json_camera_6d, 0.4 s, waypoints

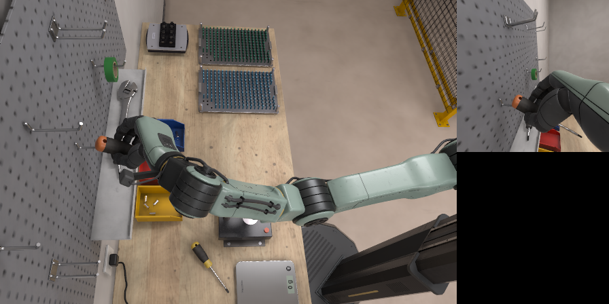R -233 -9 735, -74 20 65, 3 -94 33, 25, tips 20 36 147, 27 81 149, 5 80 149, -16 78 145. Camera 1293, 10 -45 -89
{"arm": {"position": [-0.233, -0.009, 0.735], "rotation": [-0.676, -0.267, -0.687, 0.033, -0.942, 0.333], "gripper": 0.025, "thumb": [0.020, 0.036, 0.147], "index": [0.027, 0.081, 0.149], "middle": [0.005, 0.080, 0.149], "ring": [-0.016, 0.078, 0.145]}}

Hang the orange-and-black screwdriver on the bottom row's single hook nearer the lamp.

{"arm": {"position": [-0.234, -0.007, 0.737], "rotation": [-0.673, -0.268, -0.690, 0.033, -0.942, 0.334], "gripper": 0.011, "thumb": [0.023, 0.069, 0.134], "index": [0.027, 0.059, 0.142], "middle": [0.006, 0.071, 0.146], "ring": [-0.016, 0.077, 0.144]}}
